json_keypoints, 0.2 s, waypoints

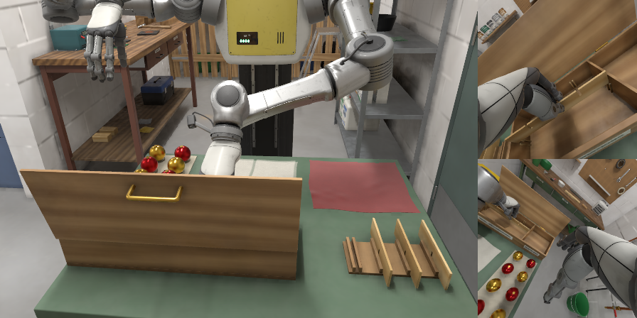R 492 -329 322, 0 0 -100, 100 0 0, 104, tips 9 -10 133, 25 112 135, 7 113 135, -11 113 131. L 735 -66 86, 9 -2 -100, -99 6 -9, 0, tips 17 -43 133, 25 -57 135, 6 -57 134, -11 -46 60. Base. Camera 1345 72 539, -88 -12 -47, -11 99 -3
{"right": {"points": [492.5, -328.7, 441.8, 430.4, -328.5, 321.9, 554.1, -328.5, 321.7], "thumb": [8.8, -9.9, 133.1], "index": [24.9, 112.2, 134.9], "middle": [6.5, 112.7, 135.3], "ring": [-11.4, 113.1, 131.4]}, "left": {"points": [724.0, -63.1, 205.2, 725.0, -65.0, 84.8, 744.9, -66.2, 86.7], "thumb": [17.5, -43.5, 133.3], "index": [25.2, -57.4, 135.5], "middle": [6.0, -56.6, 134.4], "ring": [-10.9, -46.4, 59.9]}, "base": [0.0, 0.0, 0.000]}

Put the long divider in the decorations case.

{"right": {"points": [492.6, -328.7, 441.7, 430.5, -328.5, 321.8, 554.2, -328.5, 321.6]}, "left": {"points": [723.8, -62.3, 199.4, 725.0, -64.3, 79.0, 744.8, -65.5, 80.9], "thumb": [13.5, -79.5, 114.3], "index": [20.5, -35.5, 124.5], "middle": [5.2, -39.2, 123.7], "ring": [-10.8, -45.5, 60.4]}, "base": [0.1, 0.1, 0.000]}
